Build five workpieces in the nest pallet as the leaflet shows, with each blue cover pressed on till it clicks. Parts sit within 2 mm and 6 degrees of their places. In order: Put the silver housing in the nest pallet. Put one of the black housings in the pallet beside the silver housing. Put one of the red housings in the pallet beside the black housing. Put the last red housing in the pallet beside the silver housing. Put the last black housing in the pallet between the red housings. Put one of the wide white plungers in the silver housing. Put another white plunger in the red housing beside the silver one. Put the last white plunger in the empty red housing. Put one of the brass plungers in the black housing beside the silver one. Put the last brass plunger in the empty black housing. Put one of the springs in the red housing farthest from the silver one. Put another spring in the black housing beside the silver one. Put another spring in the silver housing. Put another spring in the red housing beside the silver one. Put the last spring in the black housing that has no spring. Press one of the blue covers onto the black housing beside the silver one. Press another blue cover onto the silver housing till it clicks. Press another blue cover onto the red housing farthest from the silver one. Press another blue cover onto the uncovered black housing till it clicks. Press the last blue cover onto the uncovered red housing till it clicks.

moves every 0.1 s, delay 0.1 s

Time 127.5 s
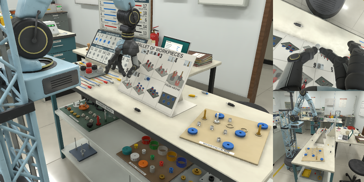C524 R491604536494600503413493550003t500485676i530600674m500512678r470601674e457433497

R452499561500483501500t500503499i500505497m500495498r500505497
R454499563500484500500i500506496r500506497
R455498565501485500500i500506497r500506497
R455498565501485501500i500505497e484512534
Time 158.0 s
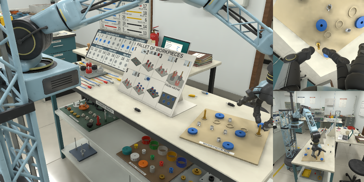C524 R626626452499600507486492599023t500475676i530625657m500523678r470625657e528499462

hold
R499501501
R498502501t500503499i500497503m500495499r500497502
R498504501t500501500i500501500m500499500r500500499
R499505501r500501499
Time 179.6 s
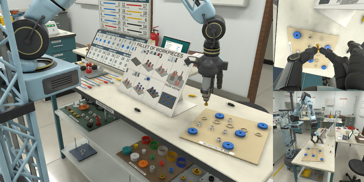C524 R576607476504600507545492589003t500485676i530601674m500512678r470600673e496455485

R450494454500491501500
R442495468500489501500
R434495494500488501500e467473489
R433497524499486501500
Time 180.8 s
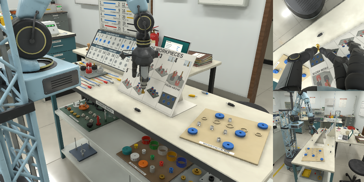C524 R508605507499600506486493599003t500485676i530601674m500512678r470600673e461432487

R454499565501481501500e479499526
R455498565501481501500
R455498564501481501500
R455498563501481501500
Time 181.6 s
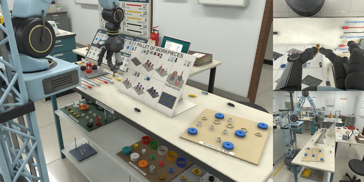C524 R470604561496600505436493577003t500485676i530601674m500512678r470600673e443433510

R454502570500482501500
R456503568501483501500
R456502567501484500500e482517533
R455501566501484500500e480519534
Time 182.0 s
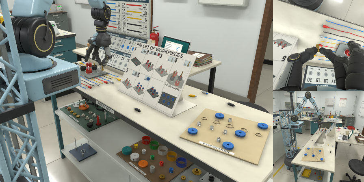C524 R451605590494600504419493558003t500485676i530601674m500512678r470600673e435439525

R455504567501485500500e482523536
R458507566501487501500e484526536
R460507563501488501500
R461504560501489500500
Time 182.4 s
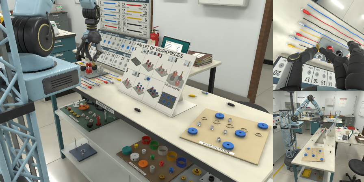C524 R432607618493600502409493540003t500485676i530601674m500512678r470600673e427449540

R464501557501492500500
R466500552501495500500
R469502544
R473507535
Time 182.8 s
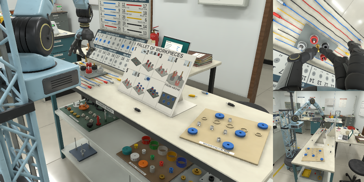C524 R417608641493600501405493530003t500485676i530601674m500512678r470600673e420460553

R482516526
R490522517
R497523508e496516512
R500518503e498510507
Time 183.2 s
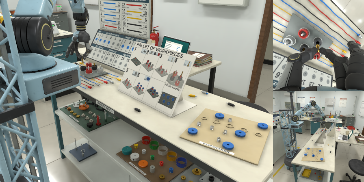C524 R410614651494600501405494530003t500485676i530601674m500512678r470600673e416470561

R501511500e500505503
R501506499e501503501
Re501500500
R500500500501499500500
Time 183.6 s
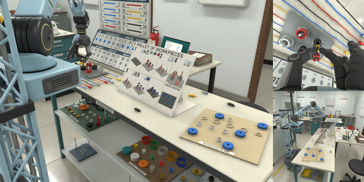C524 R410619652493600502405493530003t500485676i530601674m500512678r470600673e415474564

hold
hold
R500500499
R500500497
R500500496
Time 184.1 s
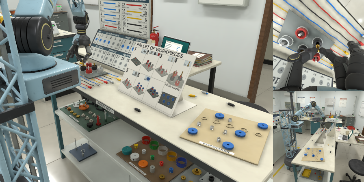C524 R410619652493600502405493529003t500485676i530601674m500512678r470600673e416473563

R499501497
R499502498
hold
R500501499
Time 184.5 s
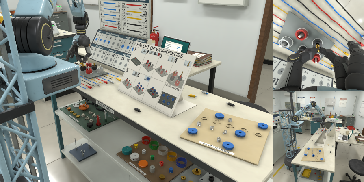C524 R410620651493600503405493529003t500485676i530601674m500512678r470600673e416473563

hold
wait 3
R501500500
hold
R500501500
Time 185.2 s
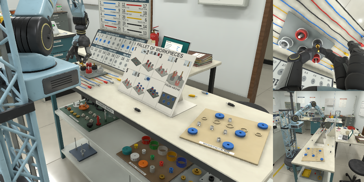C524 R410620651493600503405493529003t500485676i530601674m500512678r470600673e416473563

R500502500
R500503500
R500504500
R500504500
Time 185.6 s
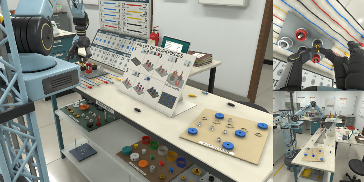C524 R410621651493600502405493529003t500485676i530601674m500512678r470600673e416474564

R501504500
R501504500
R500504499
R500504499
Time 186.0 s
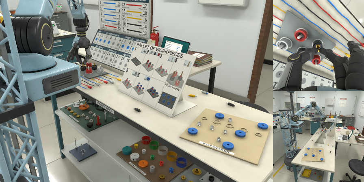C524 R410623651493600502405493529003t500485676i530601674m500512678r470600673e416475565

R500505500
R500504500
R500503500
hold
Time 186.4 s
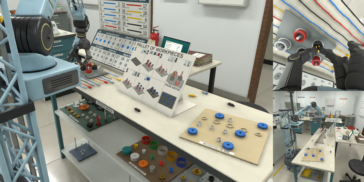C524 R410625651493600502405493529003t500485676i530601674m500512678r470600673e416476565

R500501500
hold
hold
hold
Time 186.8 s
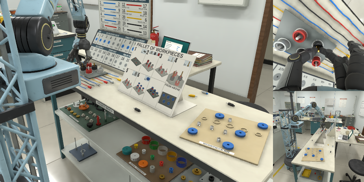C524 R410626651493600503405493529003t500485676i530601674m500512678r470600673e416476565

Rt500502499m500496498
Rt500501500m500499500
Rt500499500m500501500
Rt500499500
Rt500499500m500501500
Rt500498500m500501500
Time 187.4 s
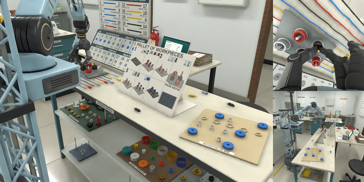C524 R410626651493600503405493529006t500484676i530601674m500513679r470600673e416476565

Rt500495500i500502499m500505500r500502499
Rt500493500i500512492m500507500r500512493
Rt500495500i500516490r500515491
Ri500516489r500515491
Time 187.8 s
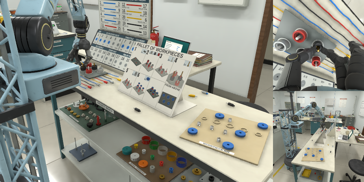C524 R410626651493600503405493529015t500479676i530606671m500518679r470606670e416476565

Ri500513490r500511492
Ri500509493r500509493
Ri500506495r500508494
Ri500503497
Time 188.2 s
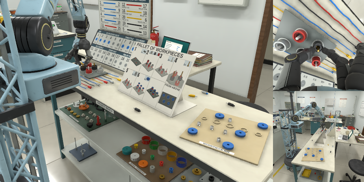C524 R410626651493600503405493529019t500478676i530623659m500521679r470620661e416476565

Ri500501499
Ri500504497
Ri500503497
R500499500i500503497
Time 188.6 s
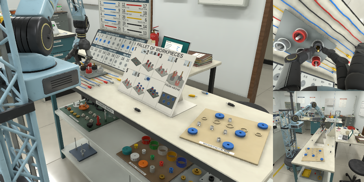C524 R410626651493600503405493529019t500478676i530623658m500521679r470624657e416476565

R500497500i500501499
R501492499
R501487499
R502481498
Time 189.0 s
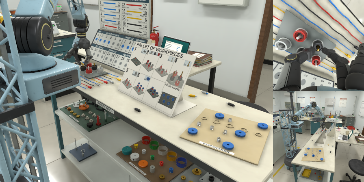C524 R410624651493600503405493529019t500478676i530625657m500521679r470624657e416475565

R502475496
R505472489
R511473479e503474480
R519479470e507473478
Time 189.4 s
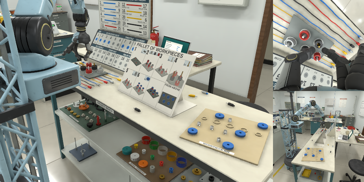C524 R411614647493600503405493529019t500478676i530625657m500521679r470624657e417469560

R526487463
R533494456
R538499450
R539500445t500499500
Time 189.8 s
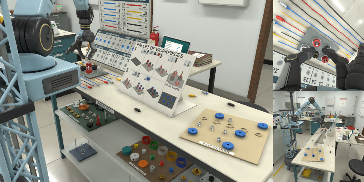C524 R423609631493600503405493529019t500478676i530625657m500521679r470624657e422457550

R539499441499499500500
R538498439e520478470
R538499439e518480470
R538499440e520482470
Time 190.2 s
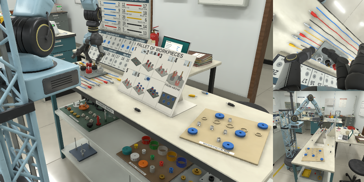C524 R439609606493600503404493528020t500477676i530625657m500521679r470624657e432448538

R539497441499499500500e522483469
R541495442e522484468
R543495444499499500500
R545496445
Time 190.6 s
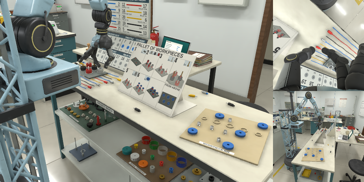C524 R456607582493600503404493527020t500477676i530625657m500521679r470624657e441440524

R547498444499499500500
R546500443t500499500m500501500
R545500445499499500500
R545500446m500501499e519496473
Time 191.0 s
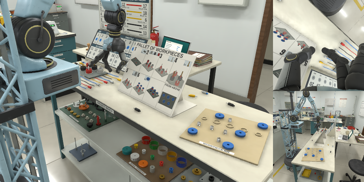C524 R475607558493600503404492526021t500476676i530625657m500521679r470624657e452436510

R547500446499499499500
R548501447
R549501448m500501500
R549501448499499500500
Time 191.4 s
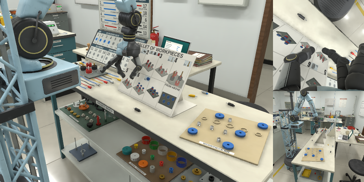C524 R494607536493600502403493524022t500476676i530625657m500522678r470624657e461435497

R551499448
R552498447
R551498448500500499500e519505474
R549499450500499499500
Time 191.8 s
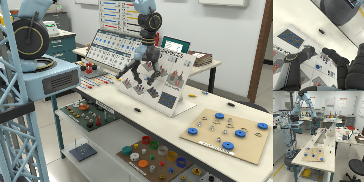C524 R516606514493600502403492523022t500476676i530625657m500522678r470624657e471436484

R549500450
R551501449
R554501450499500499500
R554502454
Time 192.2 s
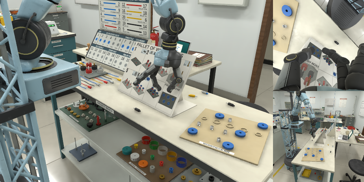C524 R537606492493600502403493522022t500476676i530625657m500522678r470624657e480440472

R554504460499499499500e525518482
R552508466e527521481
R549511473e529524478
R541517479
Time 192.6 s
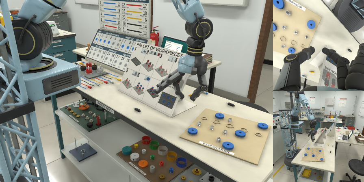C524 R559609476493600501402493521022t500476676i530625657m500522678r470624657e492448463

R528525486e526526484
R515531493e523525486
R506532497
R501529500
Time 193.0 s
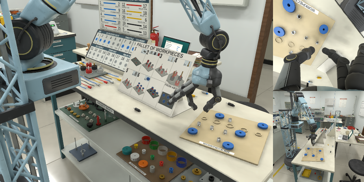C524 R570619471493600501403493521023t500476676i530625657m500522678r470624657e503459455

R500524503
R500517502
R500511500
R500506500
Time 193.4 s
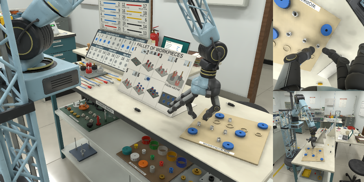C524 R570629471493600501402493521023t500476676i530625657m500522678r470624657e509465455

hold
hold
hold
R500501499
R500503499t500501499m500499500
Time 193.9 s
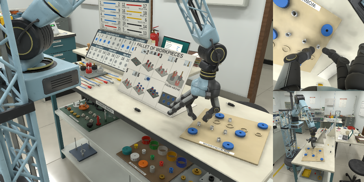C524 R570630471494600501402494521023t500476676i530625657m500522678r470624657e509466455

R499506499
R499507499t500501500
R500508499
R501508499
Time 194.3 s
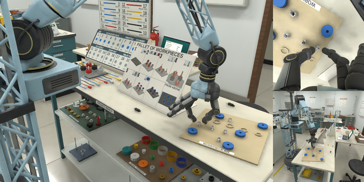C524 R570632471494600501402494521021t500477676i530625657m500521678r470624657e510467455

R500506500
R499504500
hold
hold
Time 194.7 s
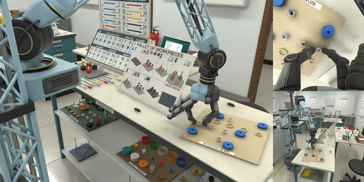C524 R570634470494600501402494521021t500477676i530625657m500521678r470624657e512469455

hold
R500500501
R501500501t500502500m500499500
Rt500506500m500496500
hold
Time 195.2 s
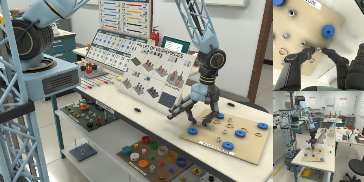C524 R570635471494600501402494521019t500478676i530625657m500521678r470624657e512469455

Rt500505500m500496500
Rt500506500m500496500
Rt500506500m500495500
Rt500502499m500498499
